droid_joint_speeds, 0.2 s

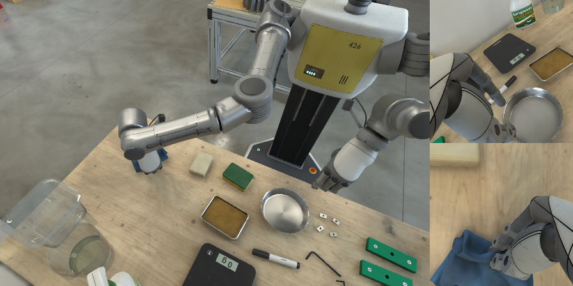R joints 91 2 115 64 -88 -81 -106, 632 -452 34, -32 -48 -82, 46 67 -58, 0, tips 17 42 135, 26 55 136, 7 56 135, -11 52 132. L joints 100 63 -85 118 -107 57 -104, 550 71 194, -3 -17 -98, -98 21 0, 17, tips 15 -28 134, 16 -74 136, 7 -47 80, -11 -43 71. Torso joints 737. Camera 948 -49 759, -54 -26 -80, -44 90 1

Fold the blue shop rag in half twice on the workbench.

[-0.01, 0.02, 0.00, 0.00, 0.00, 0.00, -0.02, 1.00, 0.000, 0.000, 0.000, 0.000, 0.000, 0.000, 0.000, 0.000, 0.000, 0.000, 0.000, 0.000, 0.00, 0.00, 0.00, 0.00, 0.00, 0.00, 0.00, 0.84, 0.000, 0.000, 0.000, 0.000, 0.000, 0.000, 0.000, 0.000, 0.000, 0.000, 0.000, 0.000, 0.000]
